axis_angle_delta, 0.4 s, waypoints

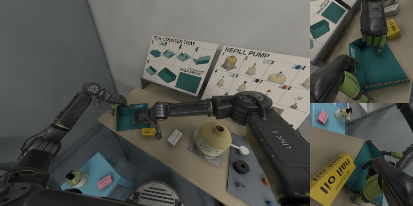R 455 130 821, 54 2 -84, -19 98 -10, 57, tips 15 -2 125, 16 96 125, 7 44 74, -10 41 66, -22 39 59. L 487 269 845, 1 2 -100, -48 88 1, 71, tips 15 12 123, 16 -105 124, 6 -43 74, -10 -41 66, -22 -39 60. Base. Head 8 45. Camera 96 11 1341, 70 10 -71, 14 -99 0

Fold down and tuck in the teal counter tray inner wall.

right position: -0.5 -0.4 -1.5; rotation: -0.92 0.32 0.23 3.3; gripper: 5.5; thumb: 0.0 0.0 0.0; index: 1.3 -0.4 0.1; middle: 0.0 0.0 0.0; ring: 0.0 0.0 0.0; little: 0.0 0.0 -0.1
left position: 0.6 0.4 -1.7; rotation: 0.38 -0.87 0.31 7.6; gripper: 7.5; thumb: 0.0 0.0 0.0; index: -1.0 -1.3 -0.9; middle: 0.0 0.0 -0.1; ring: 0.0 0.0 0.0; little: 0.0 0.0 0.0
base: 0.0 0.0 0.0
head: -0.2 0.0
